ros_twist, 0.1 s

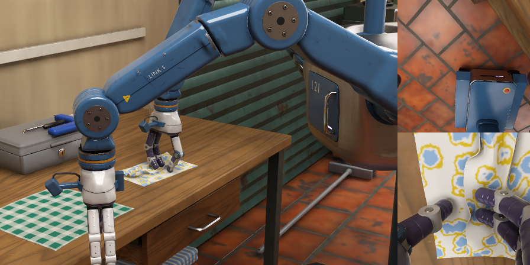R 459 -303 18, 2 -3 -100, 60 -80 4, 22, tips 0 -19 145, 12 19 147, -12 19 146. L 660 225 70, 0 0 -100, 0 -100 0, 126, tips 0 75 145, 12 -74 147, -12 -74 147. Camera 717 1200 567, -21 -93 -29, -98 22 1

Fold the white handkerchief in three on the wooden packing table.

right_twist: {linear: {x: 0.012, y: -0.021, z: -0.008}, angular: {x: 0.00, y: 0.00, z: 0.00}}
right_gripper: {position: 0.053}
right_thumb: {thumb_x: 0.000, thumb_y: -0.028, thumb_z: 0.001}
right_index: {index_x: 0.000, index_y: 0.000, index_z: 0.000}
right_middle: {middle_x: 0.000, middle_y: 0.000, middle_z: 0.000}
left_twist: {linear: {x: 0.000, y: 0.000, z: 0.000}, angular: {x: 0.00, y: 0.00, z: 0.00}}
left_gripper: {position: 0.126}
left_thumb: {thumb_x: 0.000, thumb_y: 0.000, thumb_z: 0.000}
left_index: {index_x: 0.000, index_y: 0.000, index_z: 0.000}
left_middle: {middle_x: 0.000, middle_y: 0.000, middle_z: 0.000}
